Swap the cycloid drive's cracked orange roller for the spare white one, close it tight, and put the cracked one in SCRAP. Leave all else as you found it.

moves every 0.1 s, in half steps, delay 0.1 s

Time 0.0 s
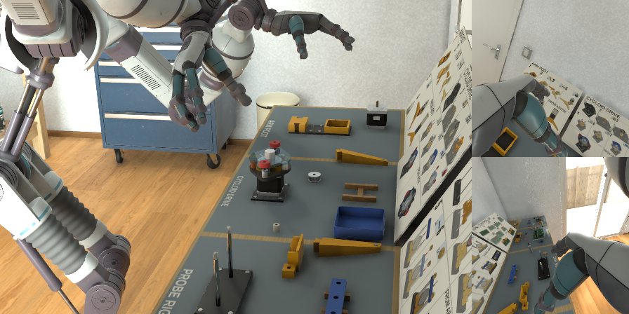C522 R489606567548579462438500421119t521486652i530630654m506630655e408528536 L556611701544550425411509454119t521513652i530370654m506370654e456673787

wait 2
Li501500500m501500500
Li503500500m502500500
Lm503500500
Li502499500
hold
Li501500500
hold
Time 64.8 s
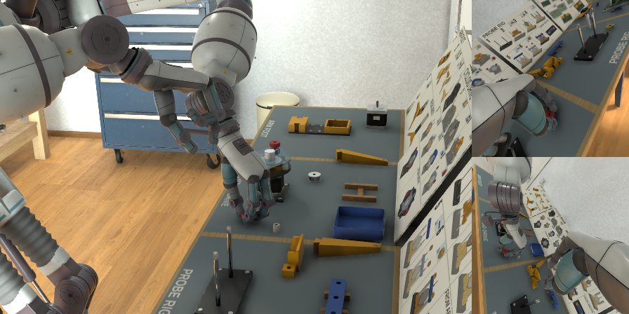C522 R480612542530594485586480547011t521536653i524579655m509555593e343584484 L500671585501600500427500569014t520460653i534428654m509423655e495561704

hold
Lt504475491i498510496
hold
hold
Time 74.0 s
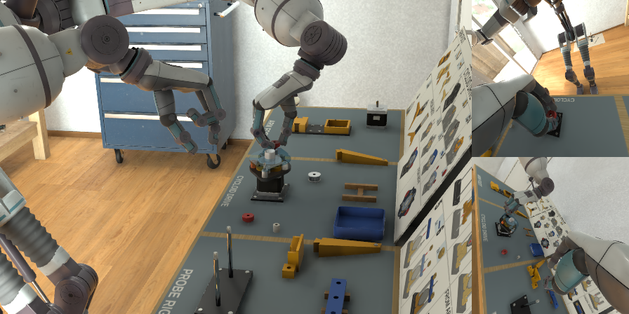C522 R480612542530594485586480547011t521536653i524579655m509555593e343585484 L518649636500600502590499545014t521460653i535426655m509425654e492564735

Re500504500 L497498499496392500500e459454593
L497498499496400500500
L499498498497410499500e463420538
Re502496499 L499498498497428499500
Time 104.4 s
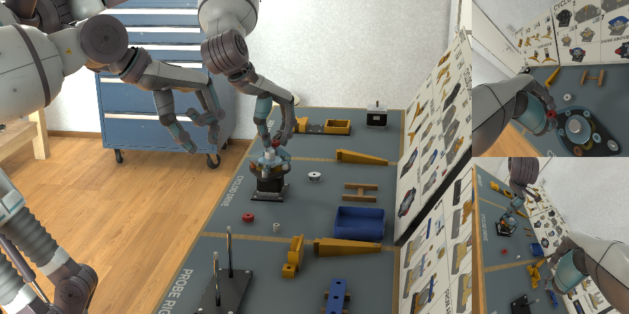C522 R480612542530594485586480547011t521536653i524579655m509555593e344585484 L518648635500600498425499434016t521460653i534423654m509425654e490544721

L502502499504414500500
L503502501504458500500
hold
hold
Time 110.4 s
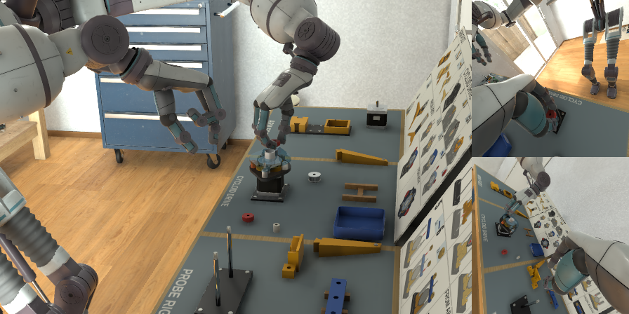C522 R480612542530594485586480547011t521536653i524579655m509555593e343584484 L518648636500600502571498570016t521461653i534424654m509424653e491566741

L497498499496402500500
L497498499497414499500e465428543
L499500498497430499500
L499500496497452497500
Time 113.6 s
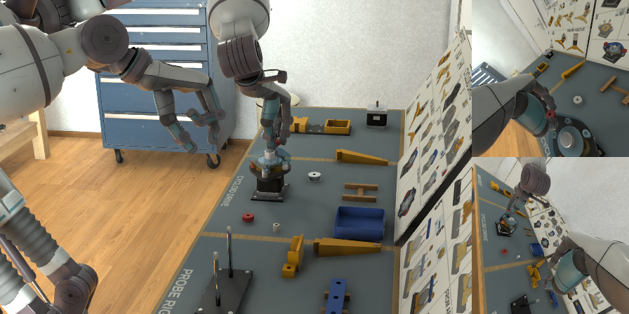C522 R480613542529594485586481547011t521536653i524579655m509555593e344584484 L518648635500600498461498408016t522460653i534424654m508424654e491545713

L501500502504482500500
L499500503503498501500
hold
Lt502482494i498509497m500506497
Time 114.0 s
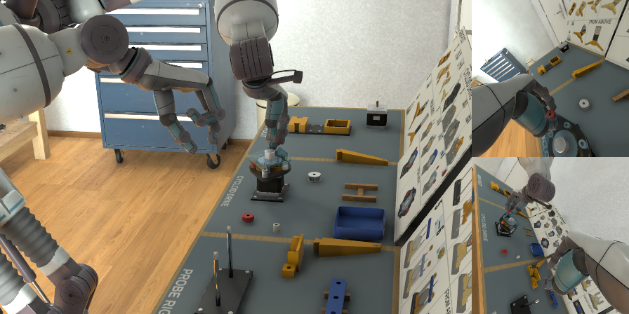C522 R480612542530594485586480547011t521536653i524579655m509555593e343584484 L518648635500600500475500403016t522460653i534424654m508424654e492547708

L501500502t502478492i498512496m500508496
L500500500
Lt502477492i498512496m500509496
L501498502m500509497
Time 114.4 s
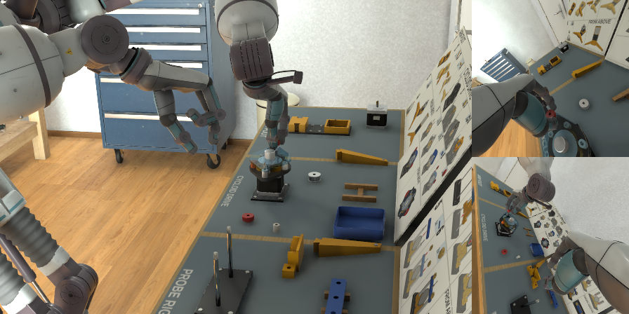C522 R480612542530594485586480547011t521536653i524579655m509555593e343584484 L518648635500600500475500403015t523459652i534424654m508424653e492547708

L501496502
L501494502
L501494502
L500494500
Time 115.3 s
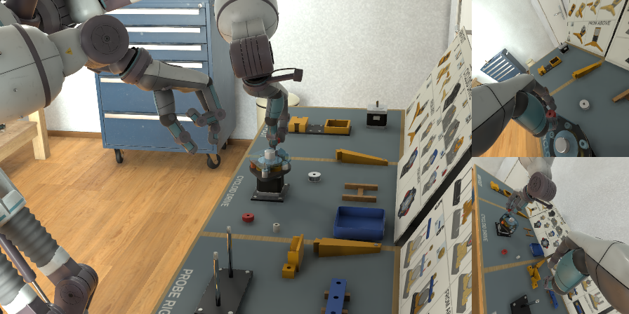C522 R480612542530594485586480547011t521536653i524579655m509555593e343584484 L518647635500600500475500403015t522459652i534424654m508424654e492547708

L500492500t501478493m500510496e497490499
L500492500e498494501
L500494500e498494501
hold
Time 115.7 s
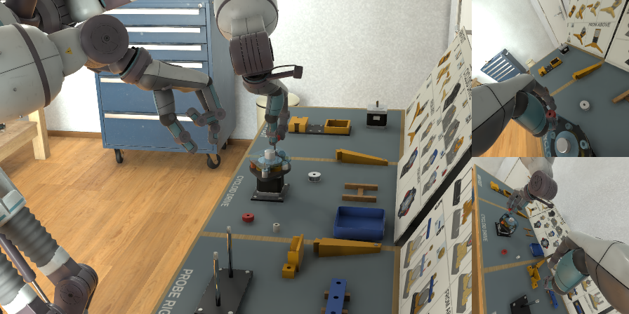C522 R480612542530594485586480547011t521536653i524579655m509555593e343584484 L518645635500600500475500403015t521459652i534425654m509424654e491545708

L501494502
L498492507500504500500
L498486522500516500500
L498486539500528500500
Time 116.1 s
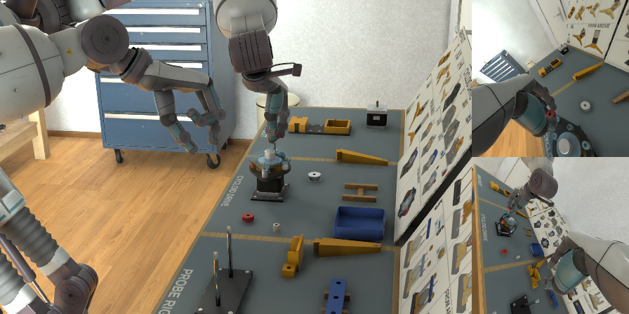C522 R480612542530594485586480547011t521536653i524579655m509555593e343584484 L518644636500600500472500404015t521459652i534425654m509424654e491544709

L499490563500546500500
L496498579500560500500e477474612
L495520577498570501500e474486615
L497542559498574501500e478506603
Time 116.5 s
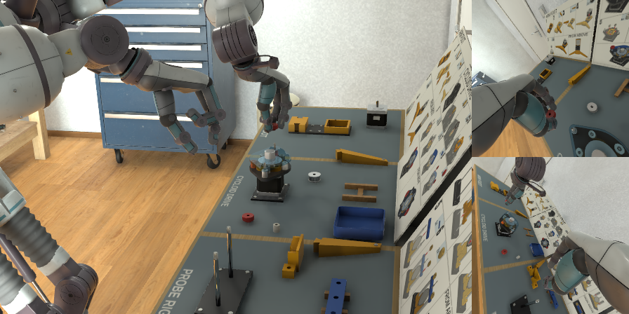C522 R480612542530594485586480547011t521536653i524579655m509555593e343584484 L517643650500600500439500421015t521459652i534425654m509424654e488539726

L498570535497574499500e489546594
L498588518497572499500e497580591
L497592510500564500500e499598586
L500580506497554499500e495590566
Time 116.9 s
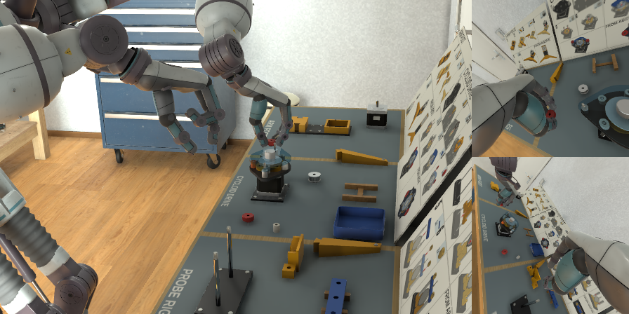C522 R480612542530594485586480547011t521536653i524579655m509555593e343584484 L517658657499600501406500465015t521459652i534425654m509424654e485548747

L500562504497536499500e493570550
L501540502497518499500e495562536
L500526500497506499500
L502514499
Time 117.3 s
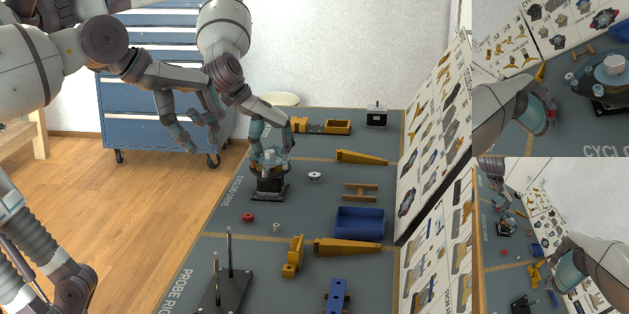C522 R480612542530594485586480547011t521536653i524579655m509555593e343584484 L517670658500600501401500487015t521459652i534425654m509424654e484564757

L499510498
hold
hold
hold
L500500500t501489497i499506499m500505498
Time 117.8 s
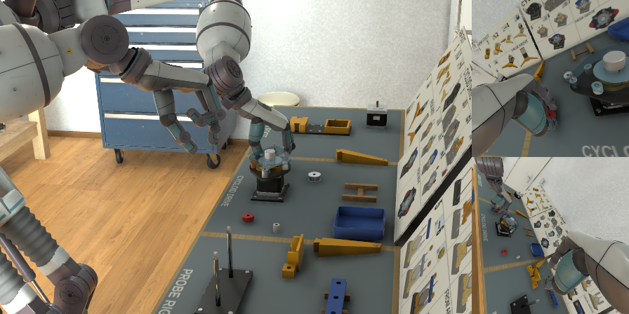C522 R480612542530594485586480547011t521536653i524579655m509555593e343583484 L517672658500600500401500487015t521459652i534425654m509424654e484566758

L500498500t500501500i500501500m500501500
Li500499500m500499500
hold
Lt500499500i500499500m500499500
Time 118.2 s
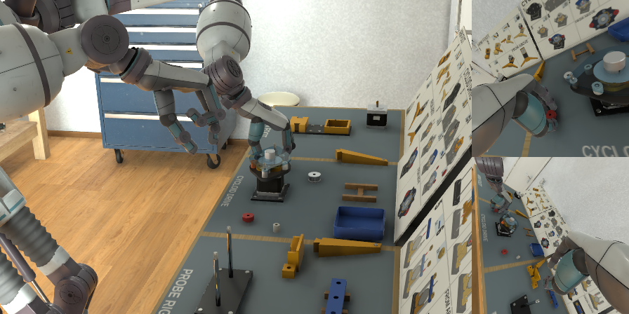C522 R480612542530594485586480547011t521536653i524579655m509555593e343583484 L517671658500600500401500487018t521462653i535423654m509422654e484566758

Lt500501500i500499500m500499500
Lt500505500i500495500m500495500
Lt501510500i499490500m500490500
Lt501510500i499489500m500490500
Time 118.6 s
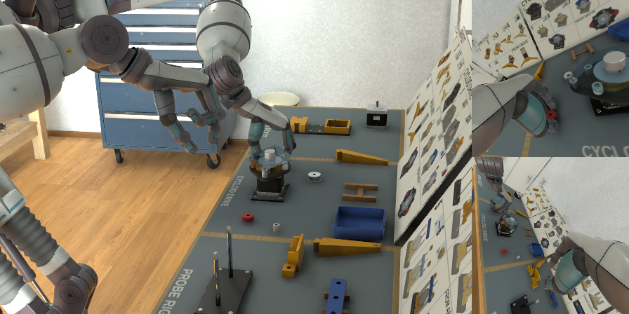C522 R480612542530594485586480547011t521536653i524579655m509555593e343583484 L517671658500600500401500487025t521465653i535420654m509419654e484566758

Li499493500
Lt500500501i500501500m500501500
Lt500502500i500499500m500499500
Lt500505500i500495500m500495500
L500498500
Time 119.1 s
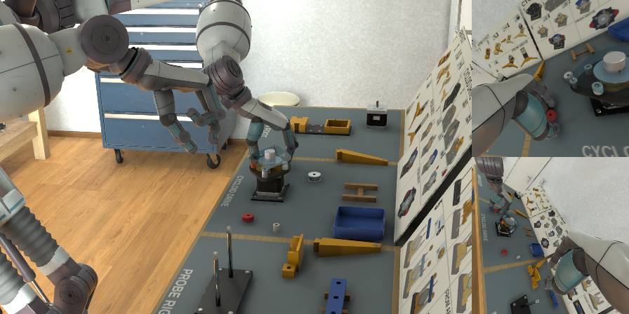C522 R480612542530594485586480547011t521536653i524579655m509555593e343583484 L517671658500600500401500487040t522472653i534412654m509412654e484566758

Lt500503500i500497500
hold
hold
L500496500
L500486500
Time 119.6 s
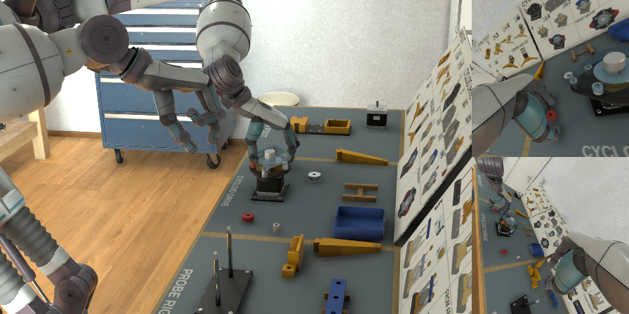C522 R480612542530594485586480547011t521536653i524579655m509555593e343583484 L517671658500600500401500487050t521477653i534407654m509406654e484566758

L500468500500502500500t500504500i500496500m500497500
L501450497500506500500t500507500i500493500m500493500e490468513
L502430493500510500500t500510500i500490500m500491500e484456515
L498414490500512500500t500511500i500490500m500490500e480452521
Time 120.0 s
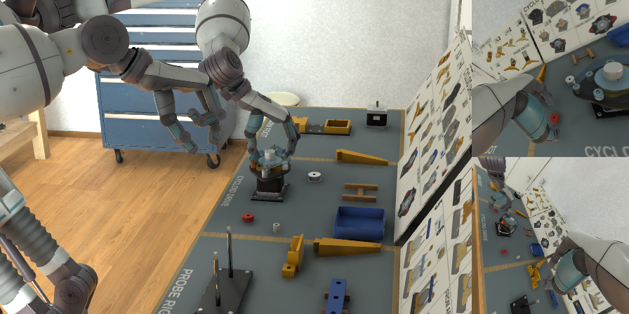C522 R480612542530594485586480547011t521536653i524579655m509555593e343584484 L517665657500600500401500489057t521480653i534403654m509403654e483562760

L499408481500516500500t500511500i500489500m500489500e482450514
L496418472501518502500t500511500i500489500m500489500e487454501
L498432451500518500500t500511500i500489500m500489500e499458481
L494458429501516502500t500511500i500490500m500489500e516476453
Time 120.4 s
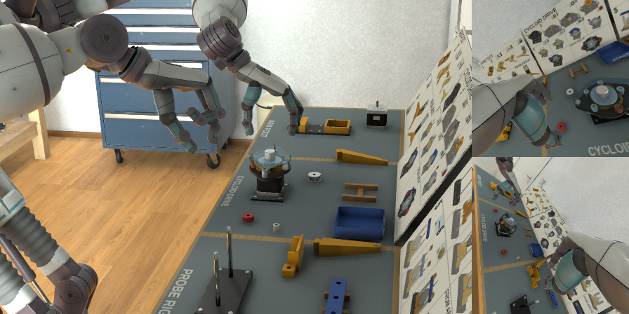C522 R480612542530594485586480547011t521536653i524579655m509555593e343584484 L517645653501600500400501501084t521494653i534389655m509389654e479552762

L495470410500516500500t500509500i500492500m500492500e525478432
L494482402500518500500i500496500e528482423
L493488404500518500500e526488423
L493494415500514500500e523496433
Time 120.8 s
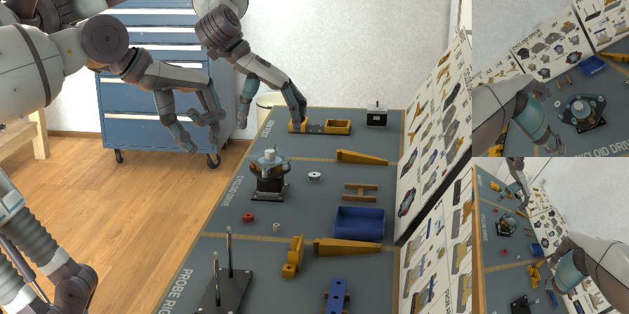C522 R480612542530594485586481547011t521536653i524579655m509555593e344584484 L516638635500600500401500514108t521506653i534378655m509378655e484547749

L495502438498510501500e517504450
L496512463498506501500e512510470
L498518484e508510486
L500518496e504508494
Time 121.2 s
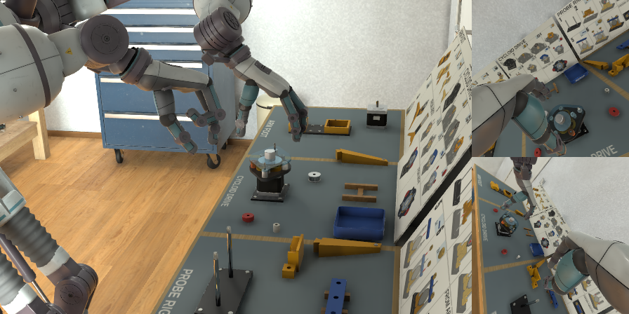C522 R480612542530594485586480547011t521536653i524579655m509555593e343584484 L514639621499600501402499522108t521507653i534378655m509378654e488547737

L502510499
hold
L500500500
hold
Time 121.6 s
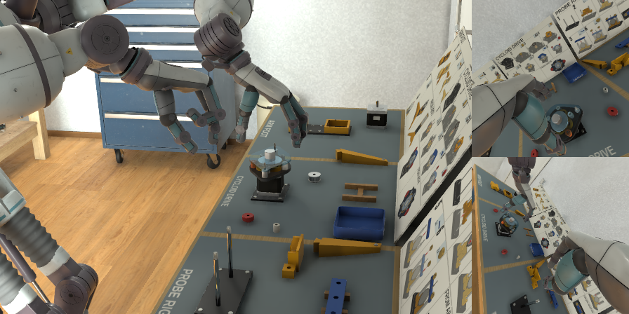C522 R480612542530594485586480547011t521536653i524579655m509555593e343584484 L514641620500600500402500522108t521507653i534378655m509378654e488548736

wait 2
L500502500
L500504500
L500512500
L500520500
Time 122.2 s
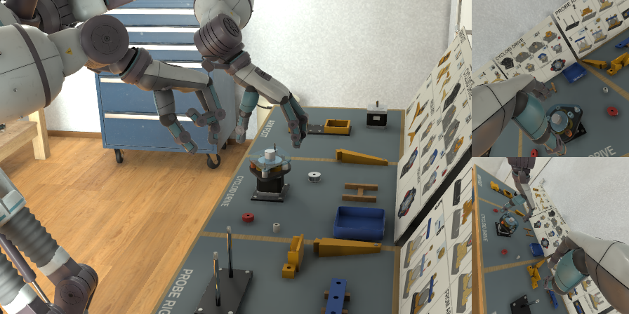C522 R480612542530594485586480547011t521536653i524579655m509555593e343584484 L514642620500600500402500522108t521507653i534378655m509378654e488548736

L501528502
L501532502
L498534501
L500528500e505514496
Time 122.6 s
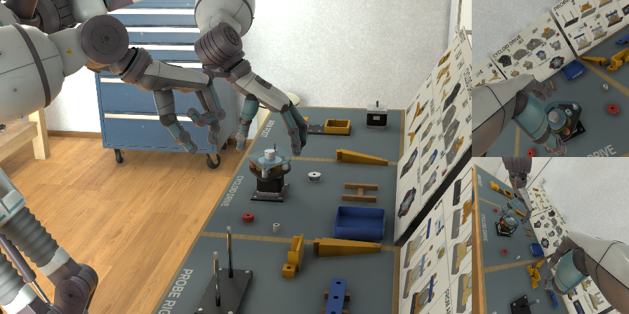C522 R480612542530594485586480547011t521536653i524579655m509555593e343584484 L514647621499600500402499522108t521507653i534378655m509378654e490552735

L500520500e503508497
L500512500e502504499
L500508500e501502497
L500502500
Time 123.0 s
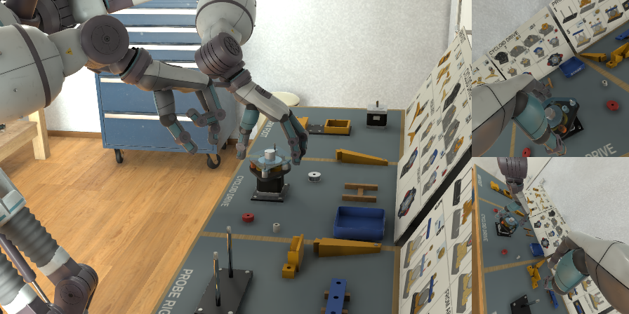C522 R480612542530594485586480547011t521536653i524579655m509555593e343584484 L514652621499600500402499522108t521507653i534378655m509378654e490555735

hold
hold
Lt500499500i500502500m500502500
Lt500495500i500505500m500505500
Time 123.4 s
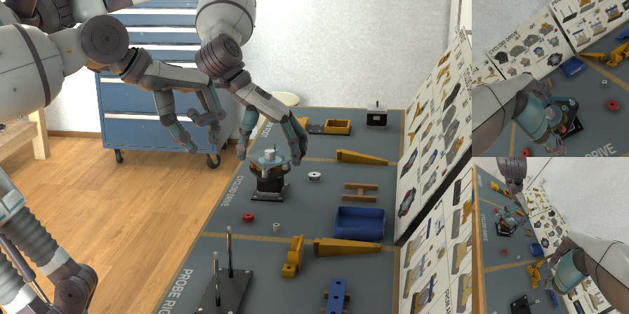C522 R480612542530594485586480547011t521536653i524579655m509555593e343584484 L514653621500600500402500522108t521507653i534378655m509378654e490555734

hold
Lt500496500i500504500m500505500
Lt500496500i500505500m500505500
Lt500496500m500505500
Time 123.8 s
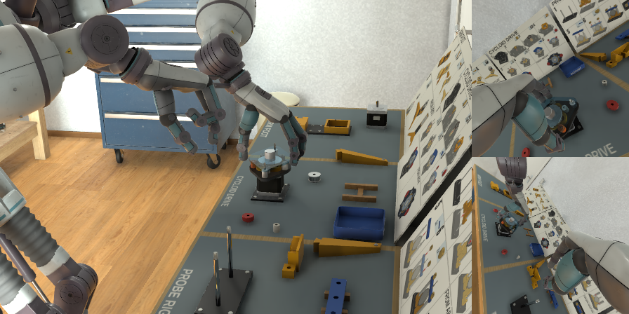C522 R480612542530594485586480547011t521536653i524579655m509555593e343584484 L514653621500600500402500522097t521501653i534384655m509384654e490554734

Lt500496500i500505500m500505500
Lt500496500i500499500m501500500
Lt500496500i500502500m500502500
Lt501486501i499508501m500507500
Lt501476500i499514501m500513499
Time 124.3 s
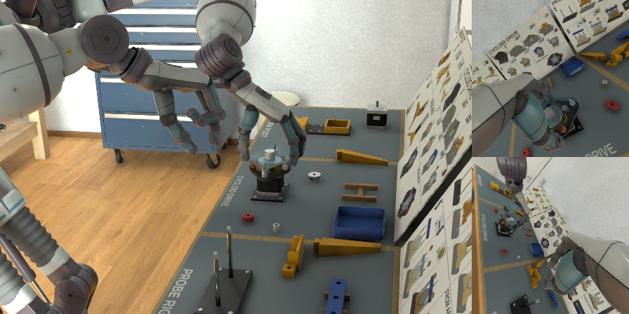C522 R480612542530594485586480547011t521536653i524579655m509555593e343584484 L514653621500600500402500522090t521497653i534386655m509387655e490555734

Lt501475500i499514501m500514499
Lt502474499i499515500m500514498
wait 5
L500498500
L500496500
L500492500
L498490501
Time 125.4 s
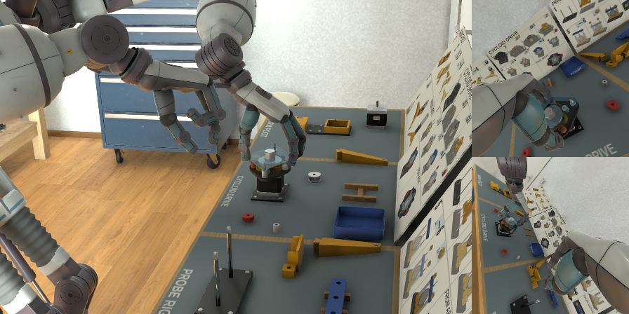C522 R480612542530594485586480547011t521536653i524579655m509555593e343584484 L514652621500600500402500522087t521496653i534388655m509388654e490554735

L498488501
L500486500
L500484500
L500482500
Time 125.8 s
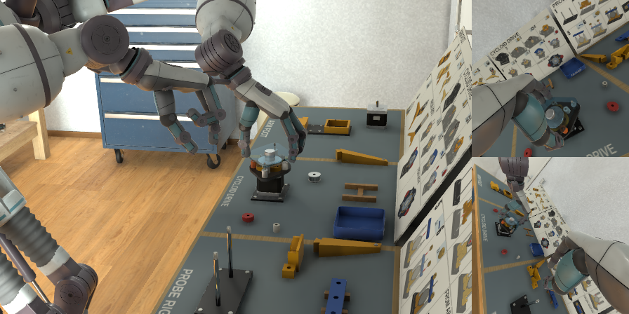C522 R480612542530594485586480547011t521536653i524579655m509555593e343584484 L514650621500600500403500522087t521496653i534388655m509388654e490553735

L500480500
L500478500
R501500502 L501478504500502500500e493482505
R502502506500498500500 L504478509
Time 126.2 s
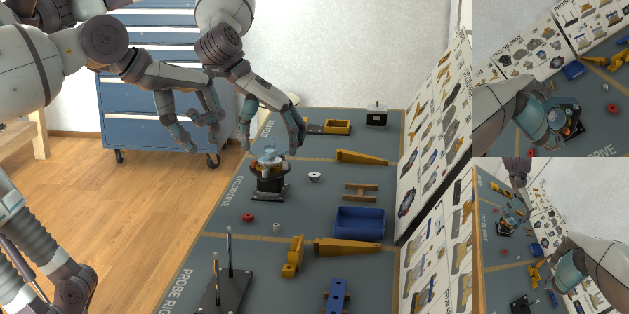C522 R480612542530594485586480547011t521536653i524579655m509555593e343584484 L514646621500600500402500522087t522496653i534388655m509389654e489551736

R506506521499492503500 L508476521500504500500
R513512540500486506500 L513476534500506500500
R524520563501478508500 L522478552500508500500e477490562
R530528578500472511500 L530482566500512500500e470494578
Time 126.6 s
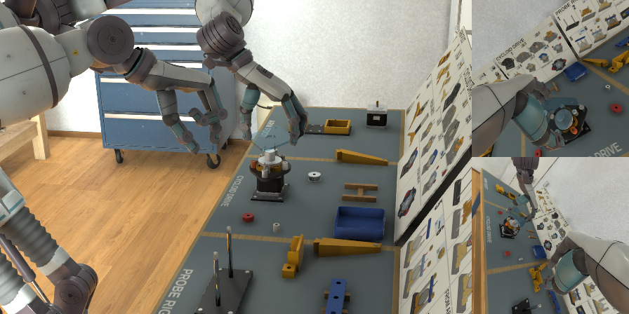C522 R481614547529595487583482552011t521536653i524579655m509555593e348587484 L516641625500600500403500525087t522496653i534388655m509389654e487548742

R534530588498468511500 L535482581500514500500e461500594
R534530594499466513500 L540484594498516501500e453508602
R533530597501468513500 L541488600498518501500e448514604
R532530595501468513500 L544486603500518500500e444512599
